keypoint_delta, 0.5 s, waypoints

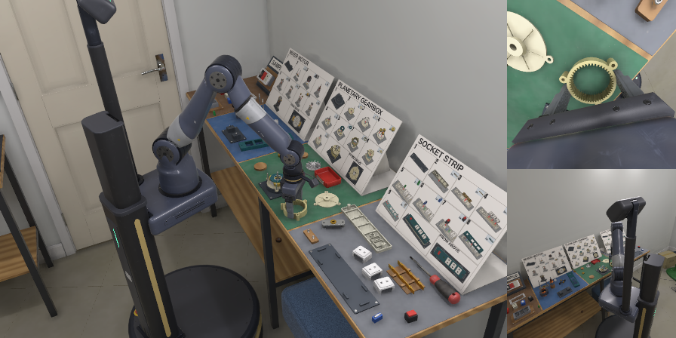R 56 1068 1351, 0 100 1, -39 1 -92, 83. Base. Camera 1088, -5 55 83, 100 8 0

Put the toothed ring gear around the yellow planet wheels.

R498472507498499490502499510 B500500500
